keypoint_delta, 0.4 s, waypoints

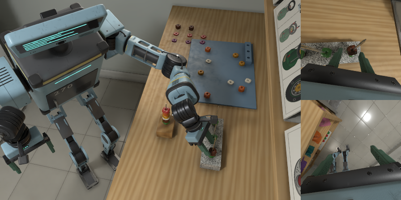R -421 812 453, 0 100 0, -78 0 -62, 110. L 192 960 572, 51 82 -27, -46 0 -89, 48. Base. Camera 1055, -3 76 65, 100 4 0

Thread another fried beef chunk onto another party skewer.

R500500500 L470421638500501500500501500 B500500500
